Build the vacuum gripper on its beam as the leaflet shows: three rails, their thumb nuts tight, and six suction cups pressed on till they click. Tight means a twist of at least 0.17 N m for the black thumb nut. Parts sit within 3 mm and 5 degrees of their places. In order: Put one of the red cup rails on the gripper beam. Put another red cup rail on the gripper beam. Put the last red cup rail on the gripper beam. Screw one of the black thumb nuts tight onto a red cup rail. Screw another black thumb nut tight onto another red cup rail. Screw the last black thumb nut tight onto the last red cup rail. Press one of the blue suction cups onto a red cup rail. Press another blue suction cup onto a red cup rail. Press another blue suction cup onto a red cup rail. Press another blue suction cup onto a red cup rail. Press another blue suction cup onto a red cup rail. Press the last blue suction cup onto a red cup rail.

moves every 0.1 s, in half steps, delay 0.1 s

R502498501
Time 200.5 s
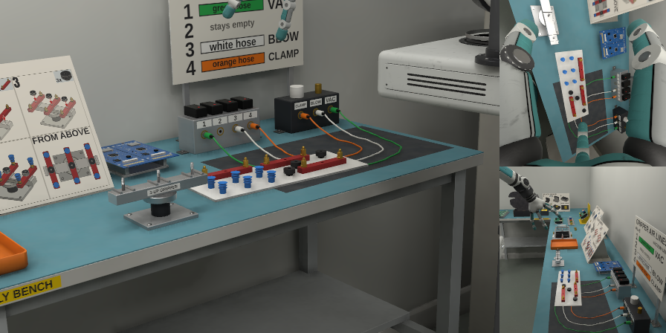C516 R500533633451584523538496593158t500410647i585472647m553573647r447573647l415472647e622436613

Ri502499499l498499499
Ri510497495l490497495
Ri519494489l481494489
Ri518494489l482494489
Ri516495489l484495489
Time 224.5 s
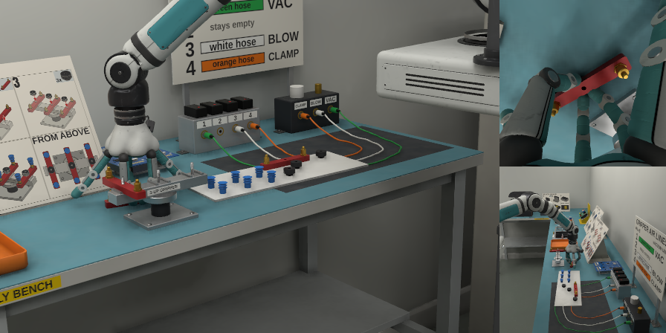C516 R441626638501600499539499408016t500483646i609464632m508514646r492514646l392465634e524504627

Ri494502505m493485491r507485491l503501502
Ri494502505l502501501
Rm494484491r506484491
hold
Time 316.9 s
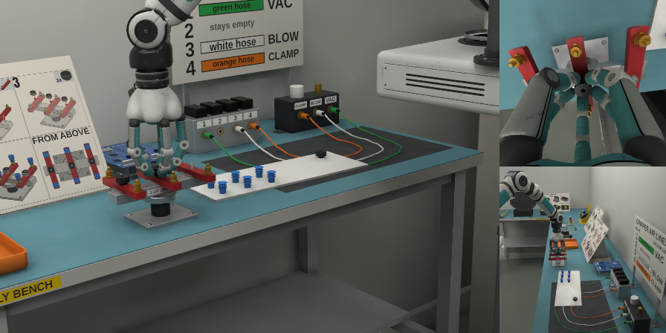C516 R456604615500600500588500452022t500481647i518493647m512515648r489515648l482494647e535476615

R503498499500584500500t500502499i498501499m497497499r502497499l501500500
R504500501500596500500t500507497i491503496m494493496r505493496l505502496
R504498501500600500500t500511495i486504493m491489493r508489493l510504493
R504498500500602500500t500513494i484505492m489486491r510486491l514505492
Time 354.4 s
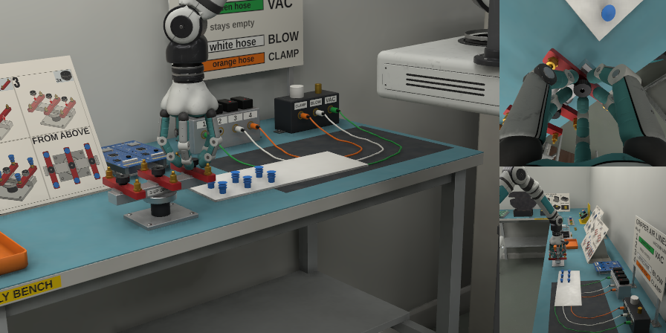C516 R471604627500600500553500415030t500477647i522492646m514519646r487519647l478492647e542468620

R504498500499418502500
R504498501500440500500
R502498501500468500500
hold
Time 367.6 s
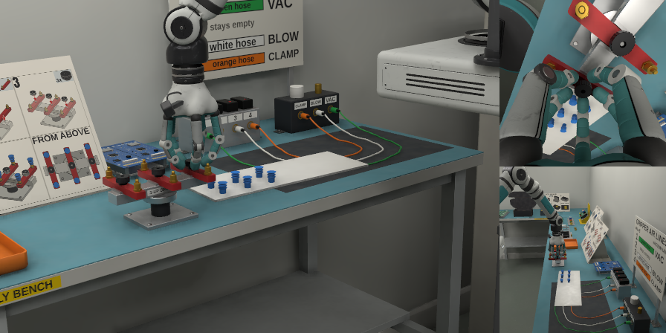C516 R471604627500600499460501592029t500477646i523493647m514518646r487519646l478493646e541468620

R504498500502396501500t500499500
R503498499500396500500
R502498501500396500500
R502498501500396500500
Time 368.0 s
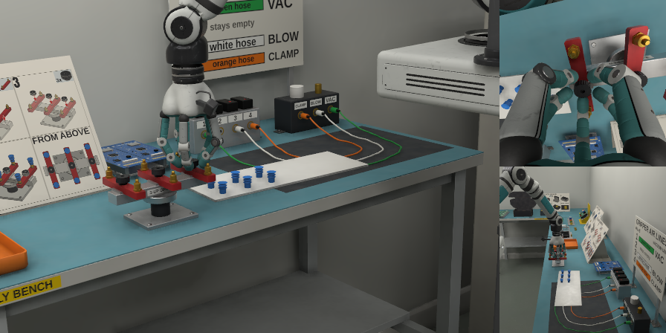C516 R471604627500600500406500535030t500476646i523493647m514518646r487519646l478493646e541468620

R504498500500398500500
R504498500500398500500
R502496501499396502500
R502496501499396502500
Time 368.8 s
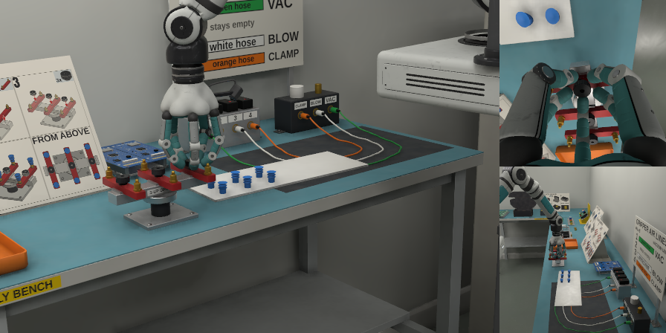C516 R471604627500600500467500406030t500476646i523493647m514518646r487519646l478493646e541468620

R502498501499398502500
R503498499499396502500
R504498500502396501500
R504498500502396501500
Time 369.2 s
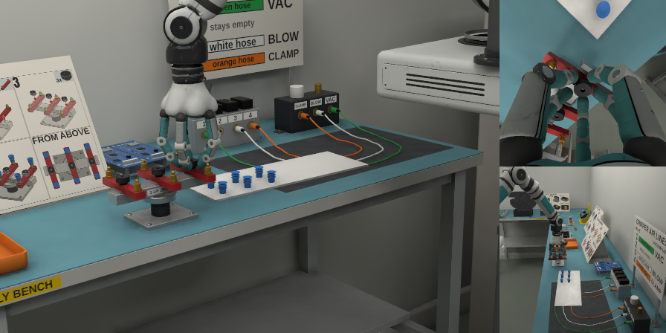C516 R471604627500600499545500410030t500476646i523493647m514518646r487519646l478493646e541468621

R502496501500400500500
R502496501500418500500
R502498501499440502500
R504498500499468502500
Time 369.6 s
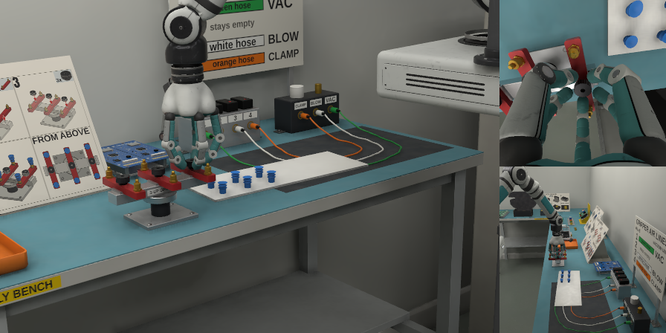C516 R471604627500600500591500459030t500476646i523493647m514518646r487519646l478493646e541468620

R504498500
hold
hold
R502498501500506500500t500503500i497501500m498498500r502497500l503501500
R502498501500514500500t500504500i495502500m497497500r502496500l504501500
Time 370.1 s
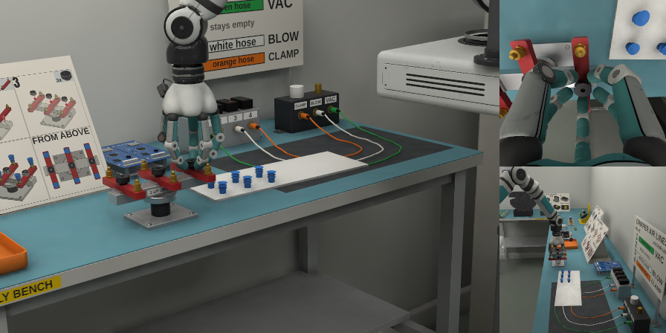C516 R471604627500600500594500467030t500476646i523493647m514518646r487519646l478493646e542468620

R504498500500526500500t500504500r503496500l504501500
R504498500500538500500t500504500i495502500m497497500r503496500l504501500
R502496501500552500500t500504500i497501500m498497500r503496500l504502500
R502498501500568500500t500499500i500500499m499498500r500500499l501500500
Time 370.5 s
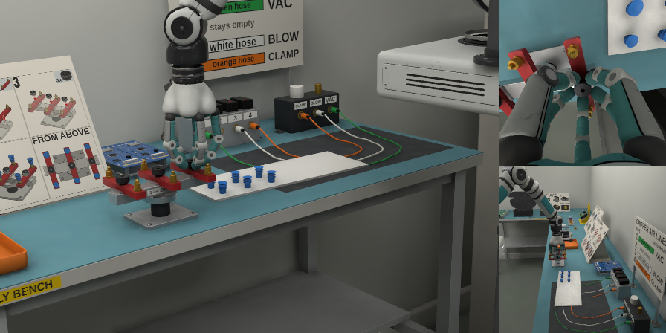C516 R471604627500600500586500449022t500480647i519494647m511516646r489515647l482494647e541468620

R503498499500584500500t500503498i494502496m497496497r503494496l505501497
R504498500500596500500t500507496i488504494m494492494r506490493l510502494
R504498501500600500500t500510494i485505492m491490492r508487492l513504492
R502496501500602500500t500510495i487505493m492491493r508488493
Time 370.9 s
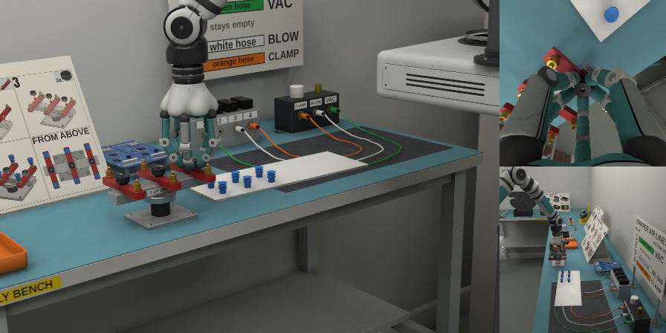C516 R471604627500600500541500409020t500481646i517494646m511514646r490514646l483495646e541468620

R502496501500602500500m492491494l513503493
R504496500498602499500
R504496500498602499500
R504496500500602500500
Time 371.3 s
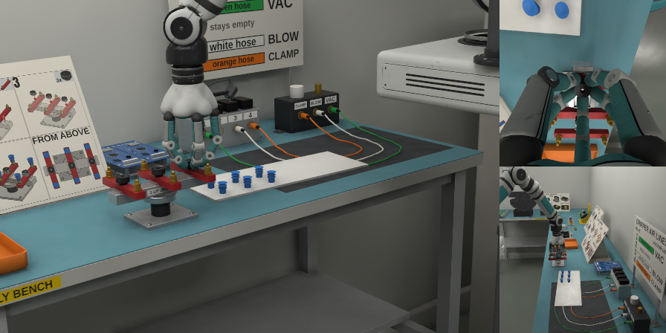C516 R471604627500600499464499407019t500482646i517495646m511514646r490514646l483495646e541468621

R504496500500602500500
R504496500500602500500
R504496500500602500500
R503496499500602500500
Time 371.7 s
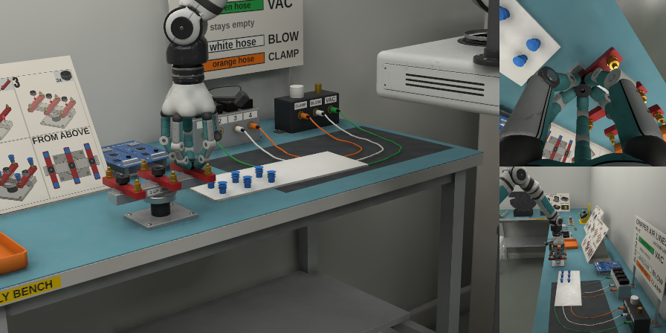C516 R471604627500600499413499451019t500482646i517495646m510514646r490514646l483495646e541468620

R503496499498602499500i487503493r510488492l513502493
R503496499498602499500
R504496500500602500500
R504496500500602500500
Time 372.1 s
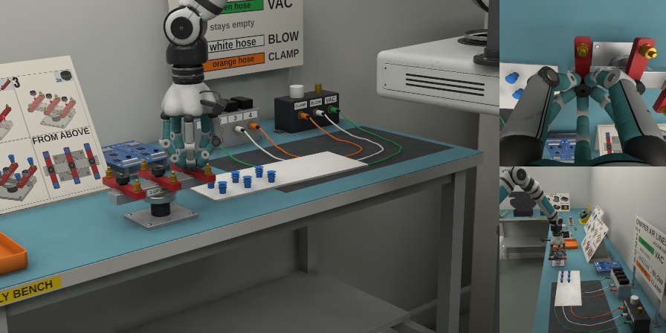C516 R471604627500600499407500536019t500482646i517494646m511514646r490514646l483495646e541468621

R503496499500602500500
R503496499498602499500m491491493r509488492
R503496499498602499500
R503496499500602500500
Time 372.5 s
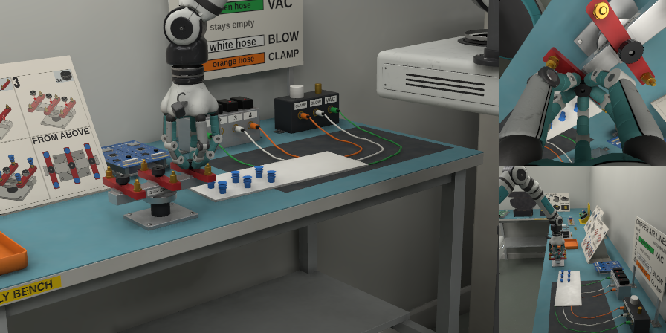C516 R471605627500600500459500591019t500482646i517494646m511514646r490514646l483495646e541468621

R503496499500600500500
R503496499500600500500
R503496499500602500500
R503496499500602500500
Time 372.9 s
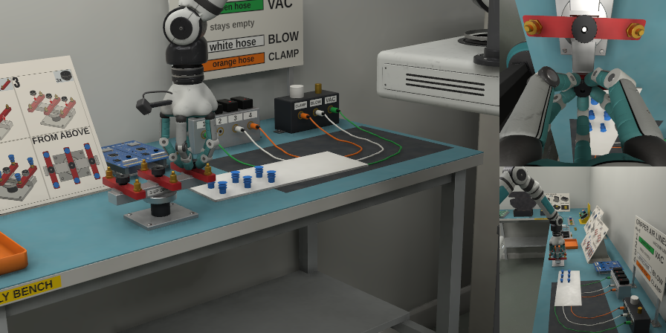C516 R471605627500600500535500594019t500482646i517494646m510514646r490514646l483495646e541468620

R503496499500602500500
R503496499500600500500
R503496499499582502500
R503496499499560502500
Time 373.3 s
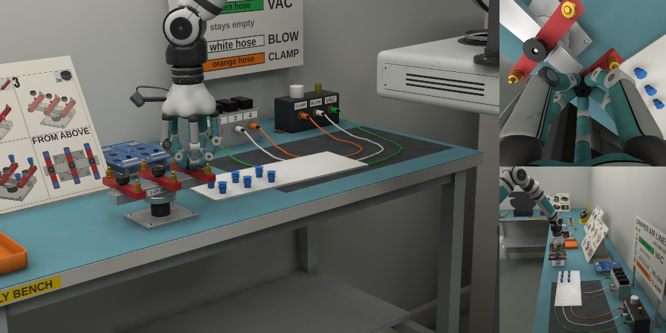C516 R471605627500600499591500542019t500482646i517494646m511514646r490514646l483495646e541468620

R503496499500532500500
R503496499500510500500
hold
hold
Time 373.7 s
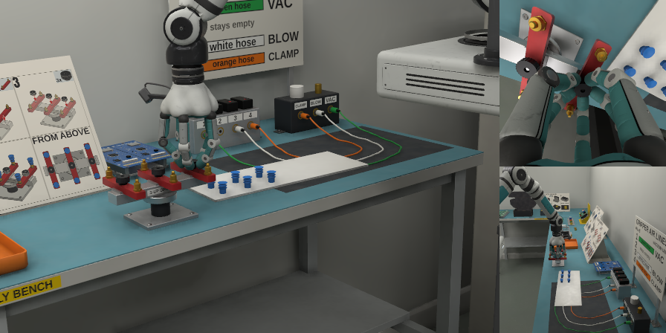C516 R471605627500600499599500515019t500482646i517494646m511514646r490514646l484495646e541468620

R503496499500496500500t500504498i493502497m495495497r504494496l506501497
R502496501500490500500t500501500i499500500m500499500r500499500l500501500
R502496501500482500500t500499500i501500500m500501500r500501500l499500500
R503498499500472500500m500501500r500501500
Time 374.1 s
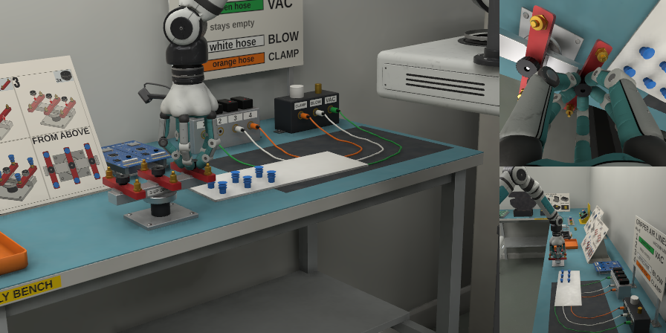C516 R471604627500600499598500518021t500481646i518495647m511515646r489515647l483494646e541468621

R503498499499456502500t500499499i500499499m501500499l500500499
R502498501499438502500i500499499m501500499r500501499l499500499
R504498501502418501500t500498500i502498499m502501499r499502499l497499500
R504498501502404501500i502499500
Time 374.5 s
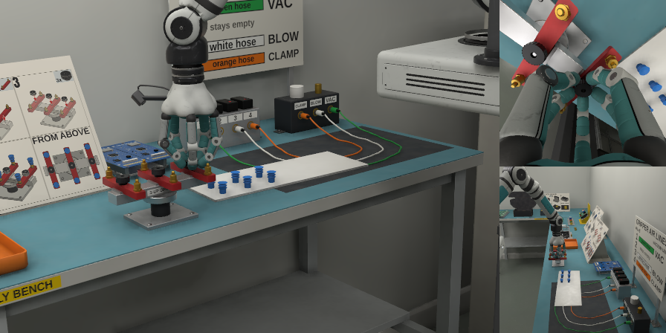C516 R471604627500600499587501549024t500480646i519494646m512517646r489516647l482494646e541468621

R503498499500398500500
R503498499500396500500t500499500i501500500r498502500
R504498500500396500500m501501501r498502501l499500501
R504496501500398500500t500499500i501500500
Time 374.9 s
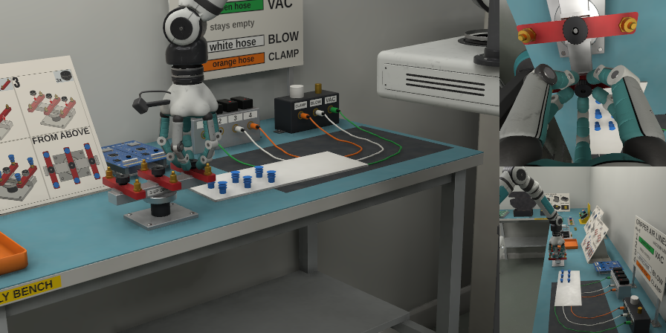C516 R471605627500600500528500596027t500478646i521493646m513517645r488518646l479493646e541468620

R502496501499398502500t500499501
R502498501499396502500l499500500
R504498500500396500500
R504498500500396500500
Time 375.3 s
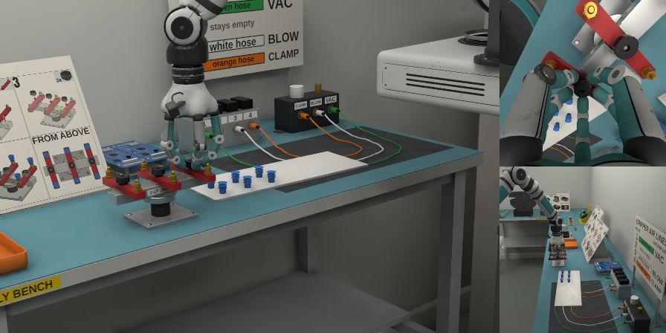C516 R471604627499600500451500587030t500477647i522493646m514518646r486519647l478493647e541468620

R503498499500396500500m500501500
R502498501500398500500
R502498501500398500500
R502498501502396501500
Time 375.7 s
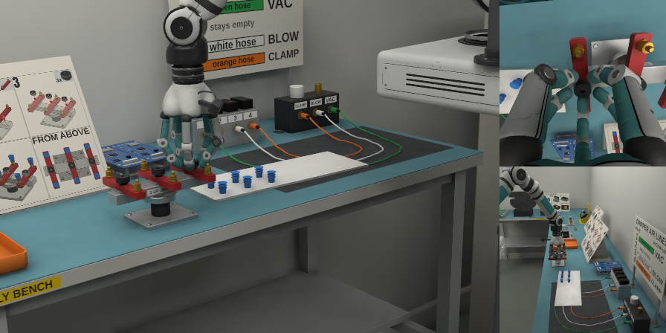C516 R471604627500600499403500526030t500477647i522493646m514519646r486519647l478493647e541468621

R503498499501396503500
R504498500499396502500
R504496501500396500500
R502496501500398500500
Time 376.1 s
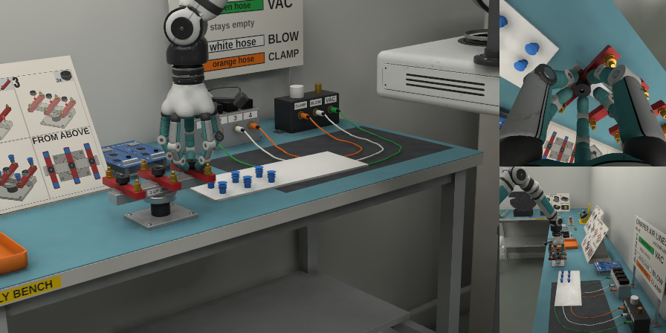C516 R471605627499600499414499449031t500477647i522493646m514519646r486519647l478493647e541468621

R503498499500398500500
R504498500502396501500
R503498499501396503500
R503498499499396502500
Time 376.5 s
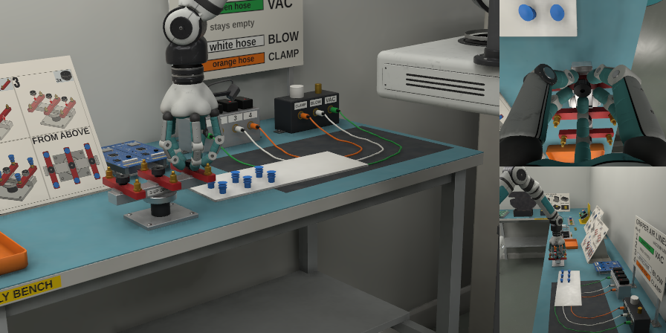C516 R471604627500600499467499406031t500477647i522493646m514519646r486519647l478493647e541468620

R504498501500396500500
R504498501500400500500
R503498499500418500500
R503498499502440501500
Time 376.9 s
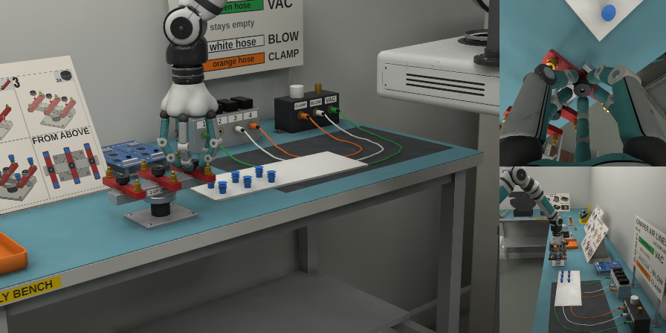C516 R471605627500600499552499415031t500477647i522493646m514519646r486519647l478493647e541468621

R502496501501468503500
hold
R504498500500500500500
hold
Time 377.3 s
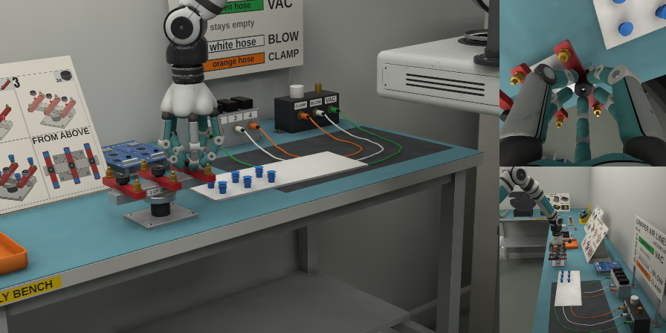C516 R470604627499600500574500433031t500477647i522493646m514519646r486519647l478493647e541468620

hold
hold
R502498501500506500500t500504500i497501500m498498500r502497500l504501500
R502498501500514500500t500506500i496501500m497496500r503496500l505501500
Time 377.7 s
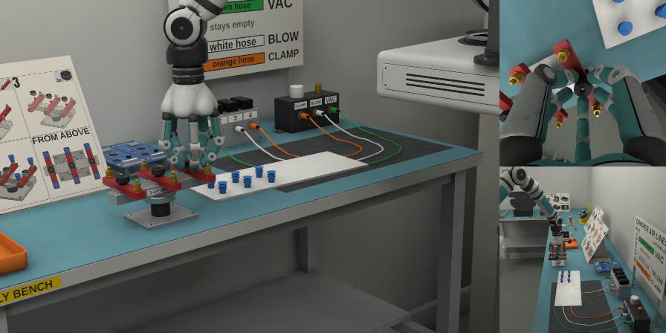C516 R471604627500600500574500432030t500477647i522493646m514519646r486519647l478493647e541468620

R504498501500526500500t500506500r503495500l505501500
R504496500500538500500t500506499i496501500m497496500r503495499l506502499
R504498500500552500500t500500499i496501500m497496500r502497499l506502499
R504498500500568500500t500503498i499500499m499498499l502501499
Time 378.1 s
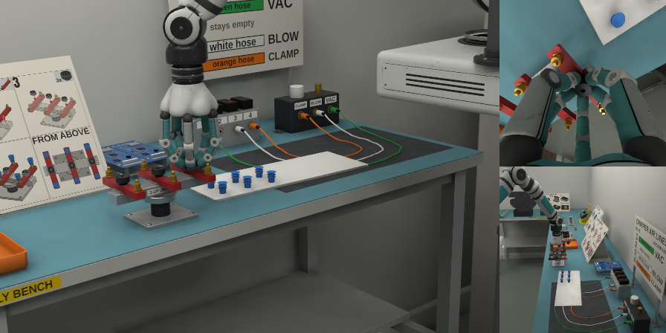C516 R470604627500600500556500417022t500481648i519494647m511516647r489515647l483494647e541468620

R504498500500584500500t500507496i494502496m496495496r504494496l507502496
R504498500498594499500t500511495i490504494m493491494r507489494l512503493
R503498499498598499500t500513494i488505493m491490492r509488492l515504491
R503498499500598500500m492490493
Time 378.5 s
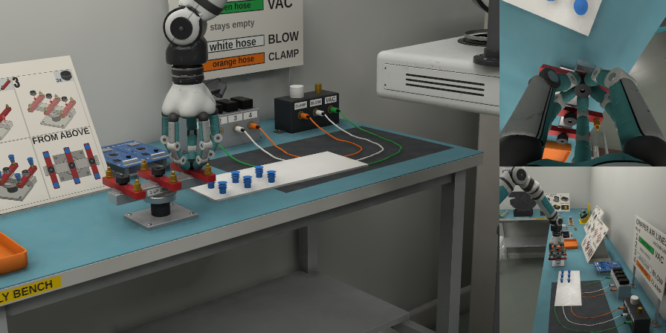C516 R471605627500600499493499400020t500482647i517494646m511514646r490514647l483495647e541468621

R504496500500598500500
R504496500500600500500l514503493
R503496499500600500500
R503496499500598500500
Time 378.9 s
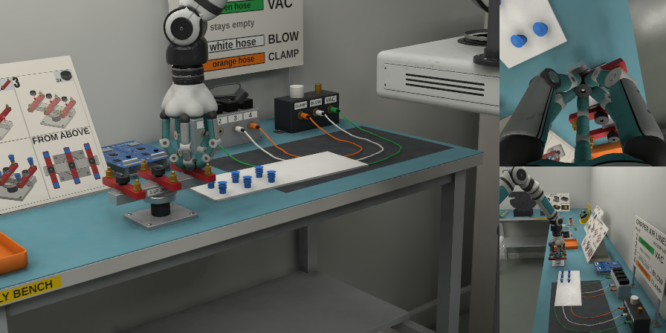C516 R471605627500600500426500433019t500483647i517495646m511514646r490515647l484495646e541468621

R503496499500598500500
R503496499500600500500
R503496499498600499500
R503496499498600499500m491490493r508488492l514502492
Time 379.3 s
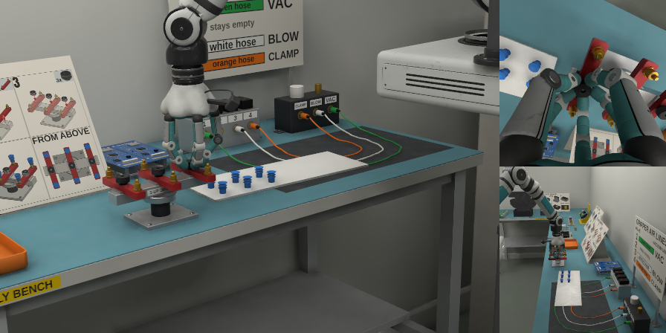C516 R471605627500600500400500503019t500483647i517495646m511514646r490515647l484495647e541468620

R503496499500600500500
R503496499500598500500
R503496499499598502500
R503496499499600502500
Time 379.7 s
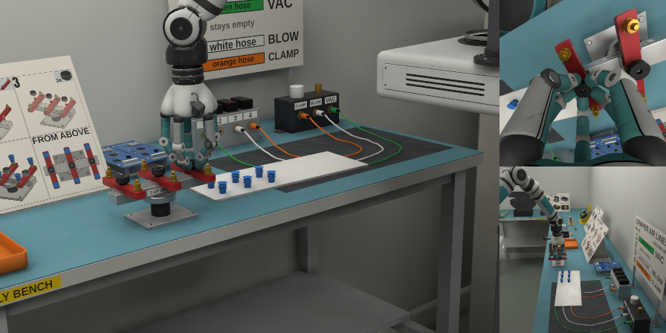C516 R471605627500600499430501571019t500483647i517495646m511515646r490515647l484495646e541468620

R503496499500600500500
R503496499500600500500
R503496499500600500500m489491493r507487493l514501493
R502496501500596500500t500510495i490505495m489492493r505488493l513499493
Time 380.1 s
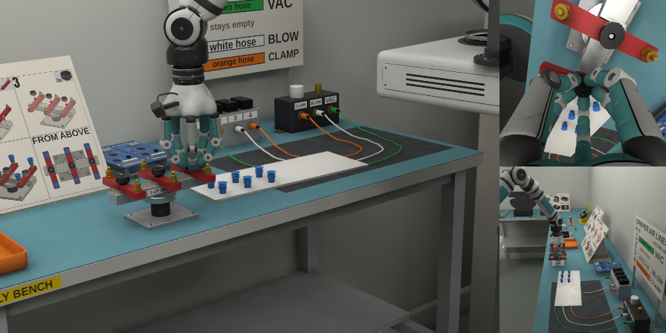C516 R471605627500600500499500600019t500483647i517493646m513514646r491516646l483497646e541468620

R502496501500580500500i489506494m487492493r504486493l515498493
R502496501500560500500t500511495i490508494r503485493l516496493
R502496501500534500500i490510494r502485493l516495493
Ri491511494
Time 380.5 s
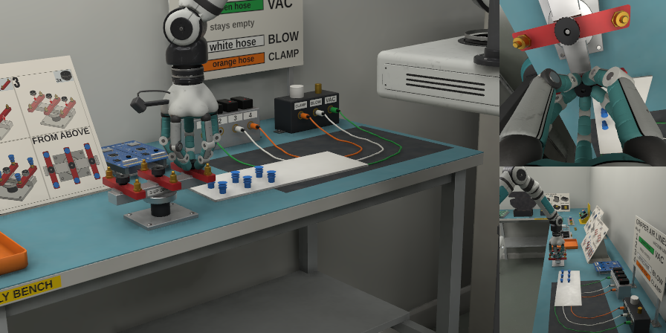C516 R471605627500600500550500587019t500483647i515491646m512514646r493516646l484494646e541468620

Ri492512494m487491492r501483492l514501492
hold
Rt500513493i489513492m486489490r502480490l516504490
R504498501499506502500t500519488i481515485m481482483r508474483l524507484
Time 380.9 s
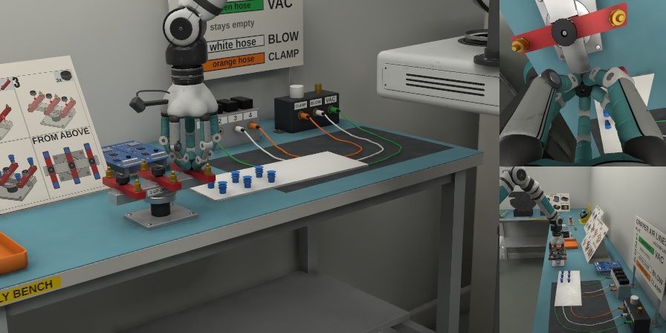C516 R471605627500600500551500586019t500483647i516492646m511514646r492516646l485493646e541468620

R504496501499514502500t500520487i479516483m480480481r509472481l526508482
R504496501500536500500l526508482
R504496501500554500500i479517484r509471481l525509482
R504496501500538500500i480517484r508471481
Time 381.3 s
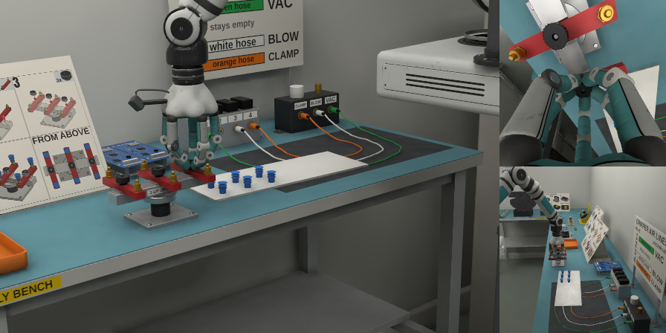C516 R470605627500600499566501575018t500484646i515492645m511514646r492516646l485494646e541468621

hold
R504496501500506500500
Ri480519484r506470481l526507482
hold
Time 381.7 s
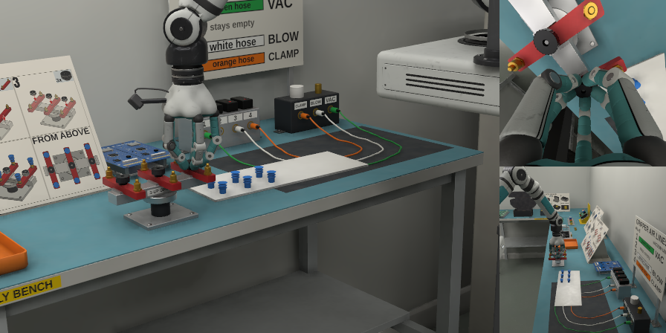C516 R470605627500600499574501567018t500484646i515492645m512514646r492516646l485495646e541468621

Rt500515491i483512488m485484487r508477485l520505487
Rt500505497i495505496m494494496r502492496l507502496
R504498501t500499500i501500500m500501500r499500500l500501500
Rm500501500r499500500l499500500
R504496501i501501500r499500500
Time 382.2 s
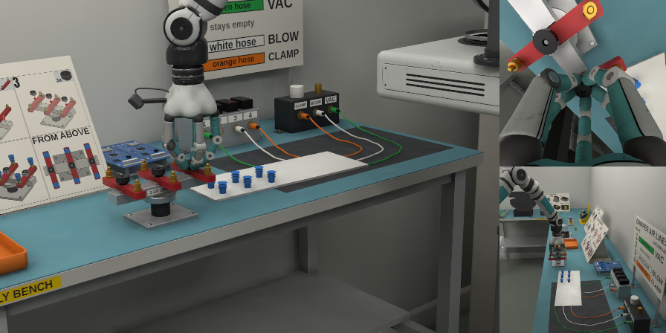C516 R471605627500600499574501567021t500482647i516491645m513514646r493517646l484494646e541468621

Rt500500499m500501499l500500499
R504494500t500498499i503500499m501503499r498502499l498499499
R504486500t500498499r498502499
R504476501m501501501
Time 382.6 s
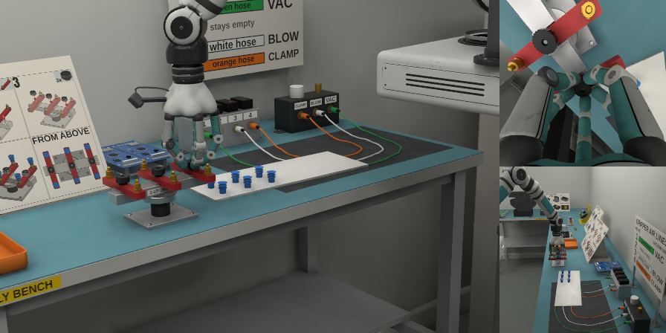C516 R471604627500600499575501566025t500480646i518491645m513516645r491519646l481493646e541468621

R504464506500496500500i501500500r499500500
R505456515500492500500t500499500i501502501m499499500r498499500
R511462538500478500500m499500500r498498500l499500500
R516476566500460500500i501502501r498499500
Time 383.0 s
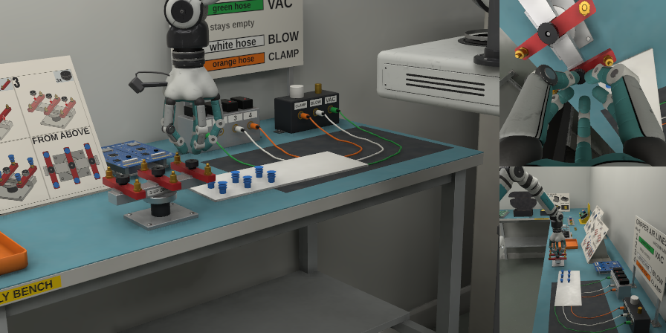C516 R471596630500600499571501570027t500479646i520491645m514517646r489519646l480493646e545464621

R521502587500444500500r499499501l499500501
R524524596500436500500
R522546585502440501500
R516556561502448501500
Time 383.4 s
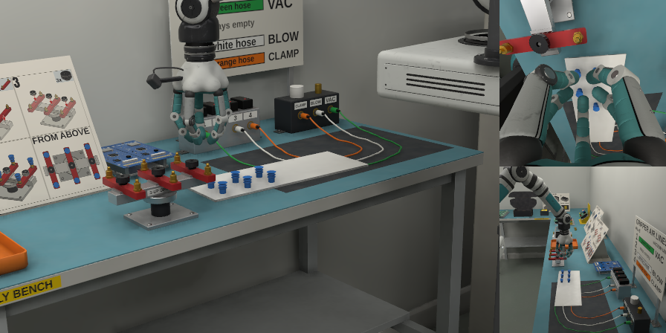C516 R476599649500600499536501593027t500478646i521493646m513517646r488518647l479493647e547464629

R510548536502466501500
R506534519502484501500
R506518507
Rr499500500
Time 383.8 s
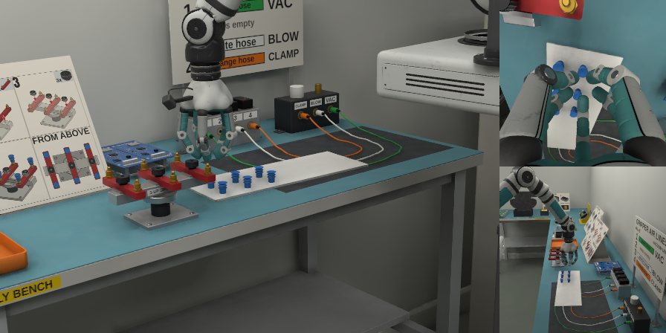C516 R477609656500600500514500599027t500478646i521493646m513517646r488518647l479493647e543470635

hold
hold
R502516501
R502536501
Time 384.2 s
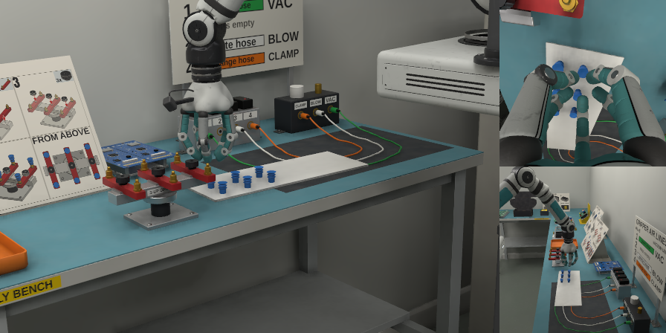C516 R477609656500600500514500599027t500478646i521493646m513517646r487518647l479493647e542470635

R502546501
R502546501
R504536501
R504524500
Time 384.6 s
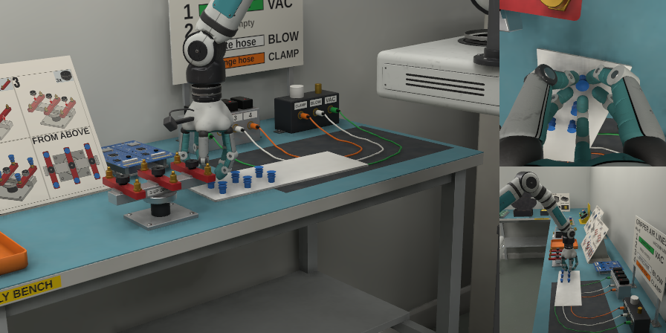C516 R477620656500600500515500599027t500478646i521493646m513517646r487518647l479493647e538477637

R503512499
hold
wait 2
Rt500503501i498501501m498498501r503497500l504502500
Rt500504501i497502501m497497501r503496500l505502500
